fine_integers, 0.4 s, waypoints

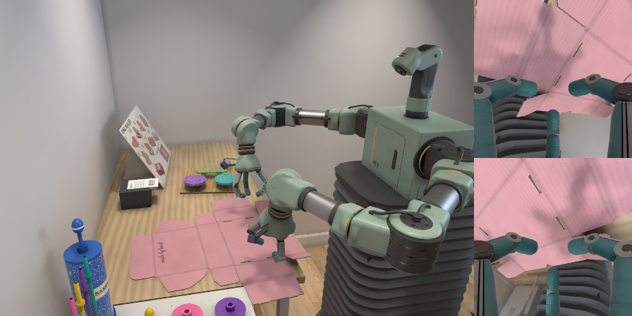R 502 -148 85, -1 35 -94, -86 -49 -17, 43, tips 0 -29 132, 25 14 132, -26 15 132. L 502 146 86, 2 -34 -94, 89 -42 17, 44, tips 0 30 133, 26 -15 133, -26 -15 133. Base. Camera 726 923 677, -15 -91 -38, -99 17 -1
50220,-14794,8502,-24641,13886,2634,4274,0,-2950,13219,2512,1437,13233,-2566,1489,13248,50229,14591,8588,24021,14888,-2423,4375,0,3000,13276,2576,-1497,13260,-2588,-1485,13299,0,0,0

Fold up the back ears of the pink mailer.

61965,-17575,5375,-25310,14232,2021,4285,0,-2944,13219,2508,1476,13199,-2586,1509,13260,62414,17986,5478,21443,19312,-1184,4379,0,2994,13276,2523,-1469,13287,-2614,-1495,13310,-3,-3,4
